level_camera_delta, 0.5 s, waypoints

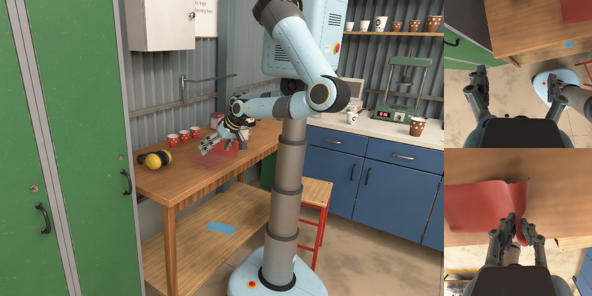R 60 576 1604, -11 99 1, 69 7 72, 7. L -24 439 1101, -47 83 31, 75 18 64, 104. Camera 1449, 1 36 93, 100 -2 0

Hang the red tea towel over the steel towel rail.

R488315577511544543497 L500500500
